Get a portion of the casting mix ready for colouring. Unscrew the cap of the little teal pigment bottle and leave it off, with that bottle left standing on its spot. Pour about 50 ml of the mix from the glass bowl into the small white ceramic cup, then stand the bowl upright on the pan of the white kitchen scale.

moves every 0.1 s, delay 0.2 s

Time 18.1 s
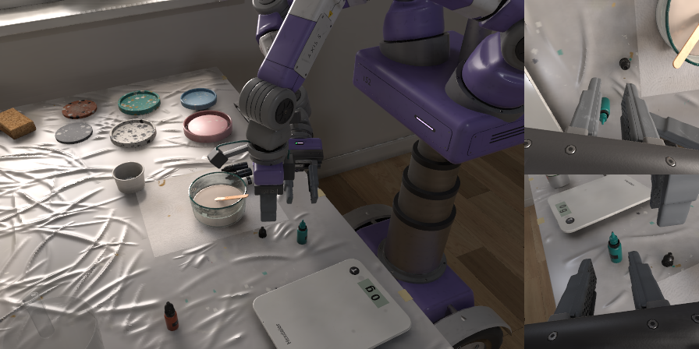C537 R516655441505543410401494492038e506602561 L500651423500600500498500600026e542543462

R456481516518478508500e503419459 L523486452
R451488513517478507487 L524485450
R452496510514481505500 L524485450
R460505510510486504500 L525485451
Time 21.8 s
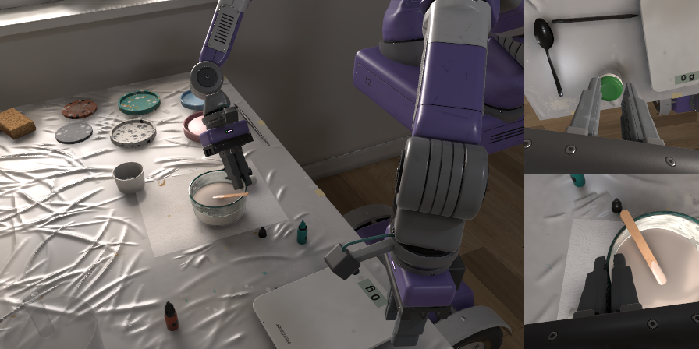C537 R487658454532576444418492443008e500566534 L539625343500600500498500600026e563542410

R498469500498500502500
R499476500e503486507
R500484499
R500492500
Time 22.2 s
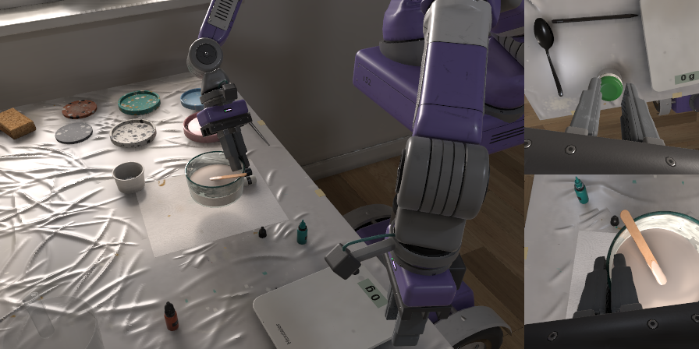C537 R486646454530576443418490444008e502557536 L539624343500600500498500600026e563542410

hold
hold
R499498500499500502500
hold
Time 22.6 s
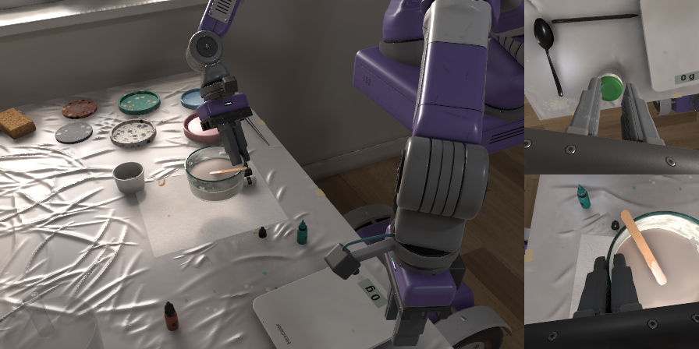C537 R487643453530576443418490444008e503555538 L539625343500600500498500600026e563542410

hold
R492499499498505500500
R483498498497510500500
R474497498497515500500
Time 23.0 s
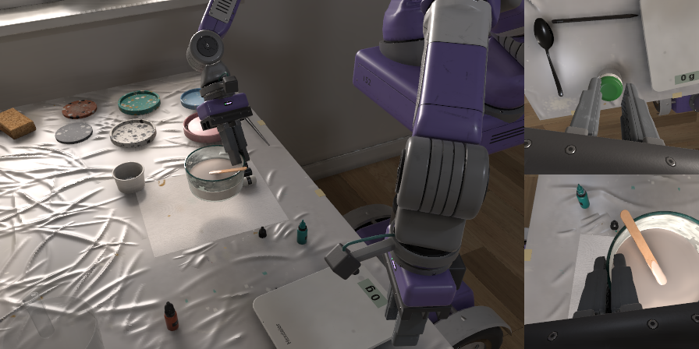C537 R486643453529576442418489444008e503555538 L539625343500600500498500600026e563542410

R470497498497518499500
R468497499496520499500
R468497498496520499500
R468497497497520500500
